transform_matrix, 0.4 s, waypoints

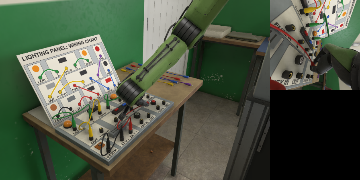R 106 -468 880, -71 22 -67, -32 -95 4, 1, tips 15 35 124, 16 58 126, 7 45 62, -10 43 55. Camera 708 -35 1332, -69 -55 -47, -63 78 1
matrix: 0.625 -0.324 -0.710 0.106 -0.243 -0.945 0.217 -0.468 -0.742 0.037 -0.670 0.880; gripper: 0.001; thumb: 0.015 0.035 0.124; index: 0.016 0.058 0.126; middle: 0.007 0.045 0.062; ring: -0.010 0.043 0.055

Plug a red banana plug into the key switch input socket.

matrix: 0.686 -0.090 -0.722 0.063 -0.059 -0.996 0.068 -0.468 -0.725 -0.004 -0.689 0.909; gripper: 0.000; thumb: 0.016 0.048 0.121; index: 0.018 0.043 0.121; ring: -0.010 0.042 0.056
